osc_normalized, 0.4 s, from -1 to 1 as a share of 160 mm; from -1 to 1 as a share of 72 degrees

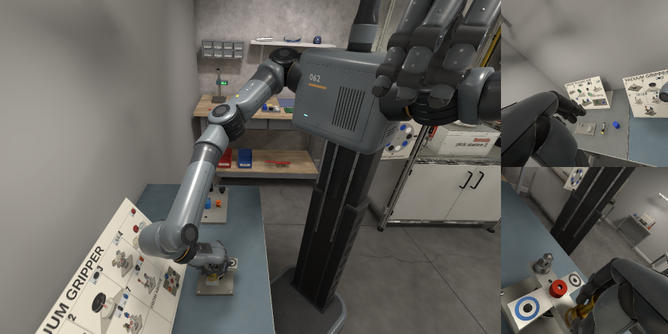R 516 -40 101, -5 1 -100, -94 34 6, 16, tips 17 29 124, 25 63 125, 6 62 124, -14 42 56. L 435 257 659, 0 0 -100, -100 0 0, 96, tips 17 13 122, 29 -106 123, 6 -107 125, -18 -107 121. Base. Camera 743 333 700, -59 -62 -51, -74 67 4

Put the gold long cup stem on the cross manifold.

[0.012, -0.011, -0.031, -0.009, 0.005, 0.000, 0.96, 0.000, 0.000, 0.000, 0.000, 0.000, 0.000, 0.000, 0.000, 0.000, 0.000, 0.000, 0.000, 0.000, 0.000, 0.000, 0.000, 0.000, 0.000, -1.00, 0.000, 0.000, 0.000, 0.000, 0.000, 0.000, 0.000, 0.000, 0.000, 0.000, 0.000, 0.000, 0.000, 0.000, 0.000]
